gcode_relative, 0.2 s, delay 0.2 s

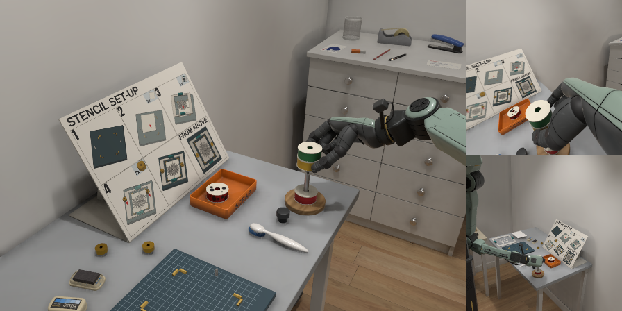R 393 -276 129, 69 33 -64, 43 -90 0, 30, tips 19 23 149, 19 90 150, 8 54 76, -13 52 67. Camera 422 639 658, 14 -85 -50, -99 -17 0

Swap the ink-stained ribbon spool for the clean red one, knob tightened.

G91 G1 X-0.6 Y-0.9 Z-15.3 A0.0 B0.0 C0.0 S15.4
M100 (index) -0.3 0.9 -0.1
